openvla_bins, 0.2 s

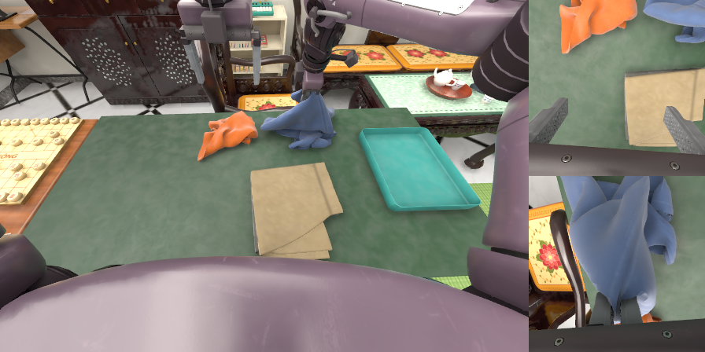R 131 -261 576, 1 25 97, -3 97 -25, 6. L -77 -213 377, 0 53 85, 100 3 -2, 110. Base. Head 2 58. Camera 1301, 0 -53 -85

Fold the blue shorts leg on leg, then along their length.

128 122 107 134 127 128 13 128 128 128 128 128 128 255 128 128 128 128 128
